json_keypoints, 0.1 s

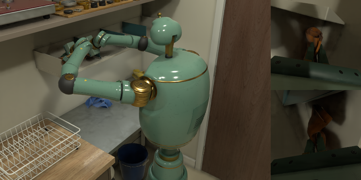R 600 78 1346, 85 7 -52, -51 -3 -86, 8. L 602 209 1347, 86 0 -51, 51 0 86, 11. Base. Camera -610 1098 1919, 54 -69 -48, -79 -61 -1
{"right": {"points": [497.9, 70.3, 1408.2, 607.6, 78.6, 1358.3, 593.2, 77.7, 1334.4]}, "left": {"points": [498.6, 209.0, 1407.8, 609.9, 208.9, 1360.2, 593.9, 209.0, 1333.2]}, "base": [0.0, 0.0, 0.000]}

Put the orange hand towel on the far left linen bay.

{"right": {"points": [484.8, 71.2, 1391.2, 595.4, 78.4, 1343.7, 583.6, 77.6, 1322.4]}, "left": {"points": [485.1, 210.2, 1392.0, 596.7, 209.9, 1346.1, 584.2, 209.9, 1323.1]}, "base": [0.2, 0.1, 0.000]}
